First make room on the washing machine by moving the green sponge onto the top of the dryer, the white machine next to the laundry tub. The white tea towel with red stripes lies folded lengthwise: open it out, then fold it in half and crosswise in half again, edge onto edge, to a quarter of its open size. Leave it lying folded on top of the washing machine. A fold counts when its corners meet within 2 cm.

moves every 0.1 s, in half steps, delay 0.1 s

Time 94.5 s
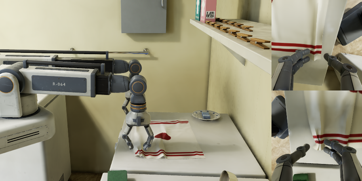C516 R505634510500600500600500504036t500473645i512527646m488525647e480572511 L502634593499600500400499496036t500527646i512474647m488474647e477573591

hold
R500500500t500505500i500496500m500495500 L500500500t500495500i500505500m500505500
R504502501 L500502500
R506502500i500496500m500495500 L500502500t500495500i500505500m500505500
R507502502t500504500i500496500m500496500 L500502502i500502500m500501500
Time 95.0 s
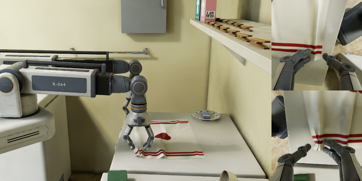C516 R506635510500600500600500504028t500477645i512523646m488522647e481572511 L502635593499600500400499496027t500523646i512478647m488479647e477573591

R507502502t500501500i500500501m500499500 L500502502t500495499i500504499m500504499
R506502500t500504499i500498500m500497499 L500504502t500498500i500502500m500501500
R506506500t500501500i500497500m500499500 L500506502t500495499i500504499m500504499
R504508501t500502499i500498499m500498499 L500508502t500501500i500500501m500500501
